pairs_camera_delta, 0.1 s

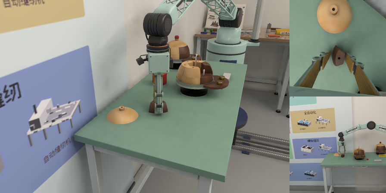R 58 34 1048, 3 91 42, -3 -42 91, 66. Base. Camera 512, -2 -90 -43

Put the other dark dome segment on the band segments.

position x=+0 y=+0 z=+0 rotation rx=+0.0 ry=-0.1 rz=-0.1 grip=-39
